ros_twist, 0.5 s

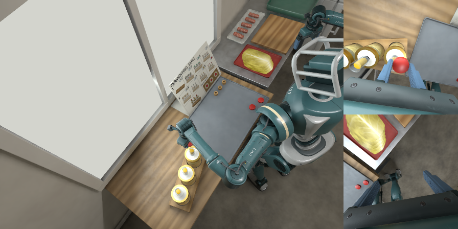R 379 -335 285, 0 0 -100, -17 -99 0, 110. L 234 569 252, 1 0 -100, 43 -90 0, 39. Base. Camera -214 710 1400, 49 -11 -87, -49 -86 -16

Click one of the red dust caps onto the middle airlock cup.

right_twist: {linear: {x: 0.000, y: 0.000, z: 0.000}, angular: {x: 0.00, y: 0.00, z: 0.00}}
right_gripper: {position: 0.110}
left_twist: {linear: {x: -0.161, y: 0.149, z: 0.025}, angular: {x: 0.00, y: 0.00, z: 0.00}}
left_gripper: {position: 0.030}
cmd_vel: {linear: {x: 0.000, y: 0.000}, angular: {z: 0.000}}
